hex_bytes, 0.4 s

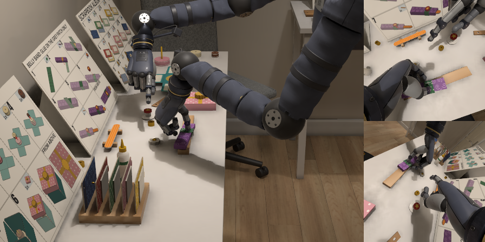R -120 668 1675, 0 100 1, -5 1 -100, 0, tips 33 78 95, 27 140 100, 5 40 64, -10 37 59, -22 38 54. L -25 706 1516, 39 87 29, 91 -41 -2, 12, tips 15 -27 125, 15 -65 125, 6 -43 74, -10 -40 66, -22 -39 60. Camera 740, -1 41 91, 100 3 0

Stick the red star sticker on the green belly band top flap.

7E27F27F67F77F8842FFF800800800800800800800800800800800800800800800800800800800800800FFF8007F47F8800800800800800800800800800800800800
